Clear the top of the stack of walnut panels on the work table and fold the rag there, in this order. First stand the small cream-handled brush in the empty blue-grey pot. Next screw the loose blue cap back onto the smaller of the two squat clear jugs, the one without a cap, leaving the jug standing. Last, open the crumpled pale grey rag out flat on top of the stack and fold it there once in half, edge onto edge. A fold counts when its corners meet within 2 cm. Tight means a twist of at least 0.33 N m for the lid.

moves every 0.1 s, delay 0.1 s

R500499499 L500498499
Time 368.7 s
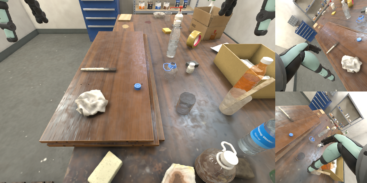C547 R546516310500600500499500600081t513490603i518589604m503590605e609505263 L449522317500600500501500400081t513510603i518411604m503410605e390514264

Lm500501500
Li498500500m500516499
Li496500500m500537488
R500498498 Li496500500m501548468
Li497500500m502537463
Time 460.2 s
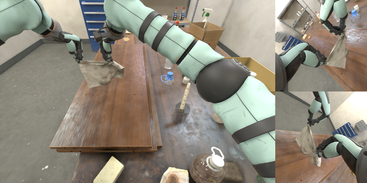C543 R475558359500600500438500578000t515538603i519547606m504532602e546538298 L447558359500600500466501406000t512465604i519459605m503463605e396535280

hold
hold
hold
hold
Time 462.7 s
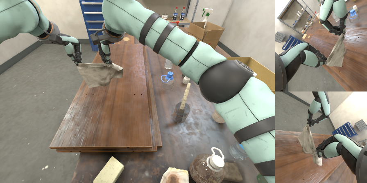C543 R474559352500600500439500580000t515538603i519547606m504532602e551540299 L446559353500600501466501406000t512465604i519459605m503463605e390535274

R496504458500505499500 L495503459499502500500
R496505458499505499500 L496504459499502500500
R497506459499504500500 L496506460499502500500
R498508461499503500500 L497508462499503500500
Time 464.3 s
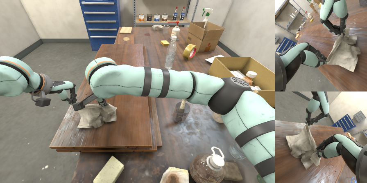C543 R471588328501600499451501587000t514538603i519547606m504532601e556553300 L442588331500600499458500409000t512465604i519459605m503463605e378541260

R502514522 L500514521
R502513521 L501512520
R501511520 L501510519
R501510520 L500509519
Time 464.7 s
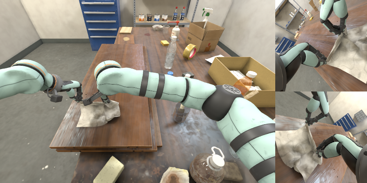C544 R471595338501600499451501587000t514539603i519547606m504532601e554558300 L442595340500600499458499409000t512465604i519459605m503463605e381547266

R501508519 L500508518
R501506518 L500507517
R501504515 L500505515
R502503511 L501503511
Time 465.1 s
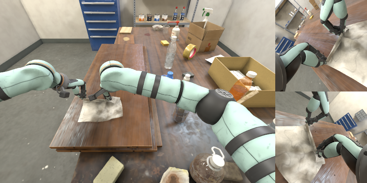C544 R471599346501600499451501587000t514539603i520547606m504532601e551560299 L442599349500600499458499409000t512465604i519459605m503463605e385550271

R502501506 L501501505
hold
hold
hold
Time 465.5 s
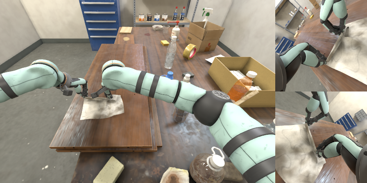C544 R471600349501600500451500587000t514539603i520547606m504532601e551560299 L442600351500600500458500409000t512465604i519459605m503463605e386551272

Rt501515493m500501500
Rt500507496i498493496m499506502 Lt503488494i497508496m501499498
Rt499492500i498504499m500517504 Lt501503499i499493500m500487501
Rt499481502i499511500m500524504 Lt501515500i500483501m500482501
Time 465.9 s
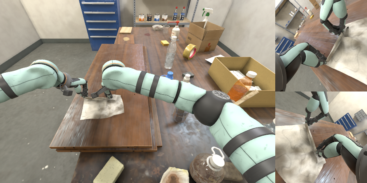C544 R471600349501600500451500587000t514539602i519549605m504536602e551560299 L442600351500600500459500409000t511465604i518457606m503460604e386551272

Rt499479502i499512500m500520503 Lt501517501i499482500m500481501
Rm500514501 Lt501515501m501486500
Rt499493500i500504500m499507500 Lt500507500i499494499m501493500
Lt500502500
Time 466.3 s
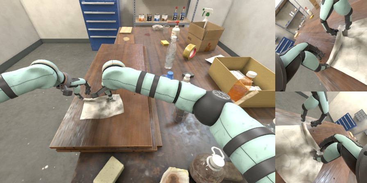C544 R471600349501600500451500587027t513519604i518560605m504558605e551560299 L442600351500600500458500409028t513481605i517440605m503441605e386551272

Li500501500
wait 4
Rt500501500
hold
hold
R501497499 L501496499
R501492499 L499489500
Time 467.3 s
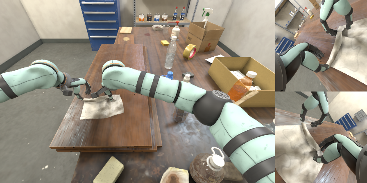C544 R471600349501600500451500587028t512519604i518560605m503559605e551560299 L442600351500600500458500409028t513481605i517441605m504440605e386551272

R502486500 L498482499500499500500
R505479499 L500476494500496500500
R509476496500502500500 L502475488500492500500
R518481488500504501500 L507483479500487500500
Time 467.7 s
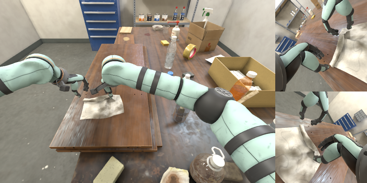C544 R472593349501600500451500587028t512519604i518560605m503559605e553556299 L441592350500600500463500407028t513481605i517441605m504440605e385546270

R525489482500505501500 L511493473500484501500
R526497479500506500500 L513497471499482501500
R523503479500505499500 L513500470499483500500
R515508481499503499500 L510506471500486500500
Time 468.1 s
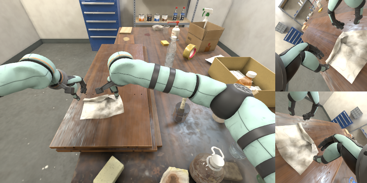C543 R481590342500600501458499591028t512519604i518560605m503559605e565556300 L445590338500600500487500401028t513481605i517441605m504440605e383542269

R507512484499502500500 L507511474500490500500
R502511488 L504513481499495500500
R501508492 L502511488
R502504495 L501505493
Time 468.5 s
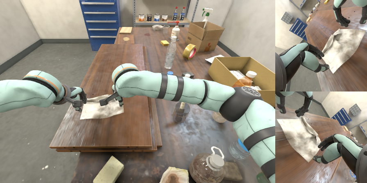C543 R484595336500600500460499592028t512519604i518560605m503559605e567559300 L448595329500600500499500400028t513481605i517441605m504440605e382544268

hold
hold
hold
R500506499 L500506500500501500500
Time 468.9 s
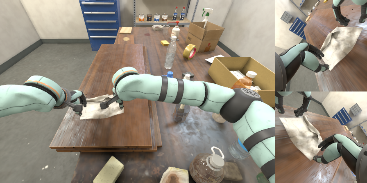C543 R484596335500600500460500592028t512519604i518560605m503559605e567559299 L448596328500600499499499400028t513481605i517441605m504440605e382544268

R500513499500501500500 L499513500
R500516499 L500516499500501500500
R500515498500501500500 L500515499
R501512498 L500512499
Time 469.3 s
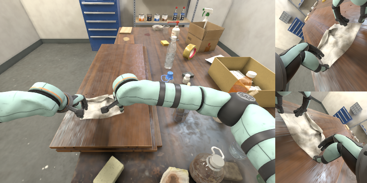C544 R484603335500600500462500592028t512519604i518560605m503559605e567563299 L447603328500600499498499400028t513481605i517441605m504440605e382547268

R501508499 L501508499
R501503499 L501503499
L501500499
R501501499
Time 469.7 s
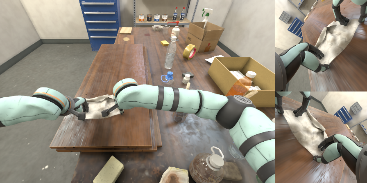C543 R484605335500600500462500592028t512519604i518560605m503559605e567565299 L447605328500600500498500400028t513481605i517441605m504440605e382549268

Li501499500
Ri499499500
hold
Rm501501500
Rm501501501
Rt501504500i500496500m500496500 Lt500495500i500504500m500504500
Li500505500m500505500
R501500499t500504500i501496500m500496500 Lt500495500
Rt500504500i501496500m500496500 Lt500495500i500505500m500505500
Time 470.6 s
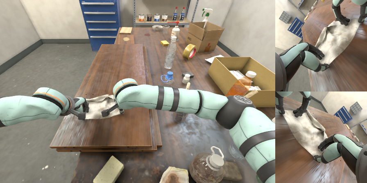C543 R484605335500600500462500592022t513522604i517556605m503556605e567565299 L447605328500600500498500400021t513478605i518444605m504444605e382549268

Rt500504500i500496500m500496500 L501501499t500496500i500504500m500504500
Rt500504500i500496500m500496500 Lt500495500i500504500m500504500
Rt500504500i500496500m500496500 Lt500495500i500504500m500504500
Rt500505500i500496500m500496500 Lt500495500i500504500m500504500
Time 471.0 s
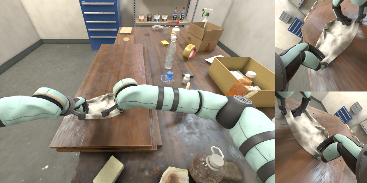C543 R484605335500600500462500592014t513525605i518552605m503552605e567565299 L447605328500600500498500400012t512474605i518449605m504449605e382549268

Rt500505500i500496500m500496500 L500502500t500494499i500504500m500504500
Rt500505500i500496500m500496500 Lt500493499i500504500m500504500
Rt500505500i500496501m500496501 L500501500i500504500m500504500
Rt500506499i500496500m500496500 Lt500495500i500504500m500504500
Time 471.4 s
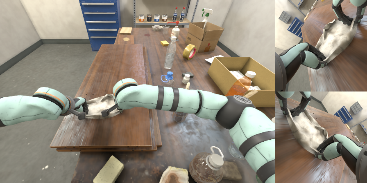C543 R484605335500600500462500592005t513529605i518547605m503547605e567565299 L447606328500600499498499400002t512469604i518454605m504454605e382549269

Rt500506500i500495500m500495500 Lt500496500i500504500m500504500
Rt500505500i500494499m500495500 Lt500495500i500504499m500504500
Rt500505500m500495500 Lt500497500i500505499m500505500
R501500499t500506499i500497499m500498499 Lt500497499i500501500m500503500
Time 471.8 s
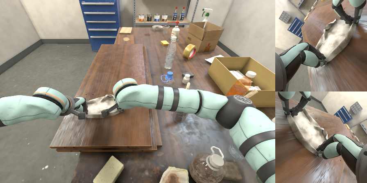C543 R484605335500600500462500592000t513533605i518544606m503542606e567565299 L447605328500600500498500400000t513467605i518456606m504458605e382549268

Rt501513496i499491497m500496498 Lt501490497i499507498m500503499
Rt502521492i498486494m501494497 Lt502481493i498512495m500505497
R501500500t502524489i497483492m501492496 Lt503475489i498516493m500507496
hold
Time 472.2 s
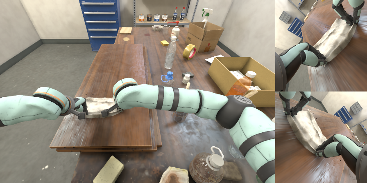C543 R484605335500600500462500592000t512534605i517543606m504541606e567565299 L447605328500600500498500400000t513467605i518457606m503459605e382549268

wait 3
R501501499
hold
hold
R501500500
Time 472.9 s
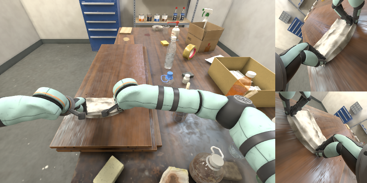C543 R484605335500600500462500592000t513534605i519542606m504541606e567565299 L447605328500600500498500400000t511465605i517457606m502460605e382549268

L500502499
hold
hold
L500501499t504477490
hold
R501501499
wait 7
R501494501 L501494501
R501486502 L501485502
R501477503 L500475504501501500500
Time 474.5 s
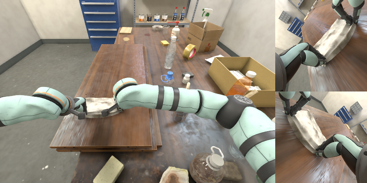C544 R484604335500600500462500592000t513534605i519542606m504541606e567563299 L447604328500600499498499400000t511465605i517457606m502460605e382548268

R500471504 L500469506
R499469508500501501500 L499467511500502500500t504477490
R499468513500502501500 L498467517500503499500
R498468517500503501500 L496467523500503499500
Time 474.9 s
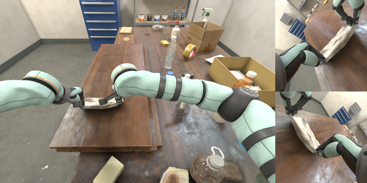C543 R484592339499600500463500593000t513534605i519542606m504541606e565555300 L446591333500600500495500400000t511465605i517457606m502460605e383542268

R497468519500504501500 L495467526501503499500
R497468521500504502500 L495467527501504498500t504477490i499517492
R497468522501505502500 L495468527501505498500
R497468523501506502500 L496470529501506498500
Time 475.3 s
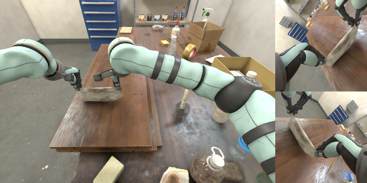C544 R482578348497600499468500595000t513534605i519542606m504541606e559547300 L444577345503600500489500401000t510463604i518457606m502462604e386539271

R498470523500506503500 L495472530501506498500i497516493
R498475520501506503500 L496478526501505498500
R499481516501505502500 L498484520501504499500
R501489508 L500491510m502505498
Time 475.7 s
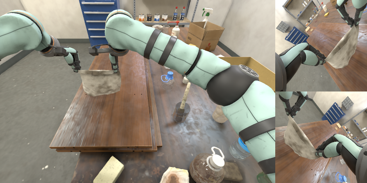C544 R480566358494600499477499597000t513534605i519542606m504541606e551541299 L442566357507600499481501402000t510461604i519458606m502462604e391538277

L501495502
L501498499501500500500t505481492m502506497
hold
hold
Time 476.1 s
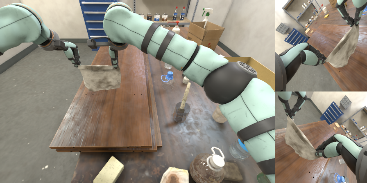C544 R480565360493600500478499598000t513534605i519542606m504541606e551540299 L442565359507600500480502402000t511460604i519458605m505460605e392538277

hold
hold
hold
hold
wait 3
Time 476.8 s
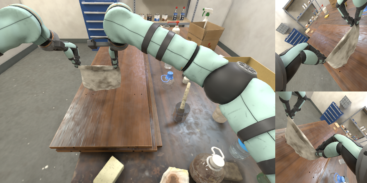C544 R480565360493600500478499598000t513534605i519542606m504541606e551541299 L442565359507600500480502402000t512460604i520457606m506461605e392538277

hold
hold
hold
hold
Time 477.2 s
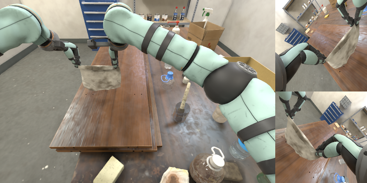C544 R480565360493600500478499598000t513534605i519542606m504541606e551541299 L442565359507600500480502402000t512460604i520457606m506461605e392538277

hold
hold
hold
hold
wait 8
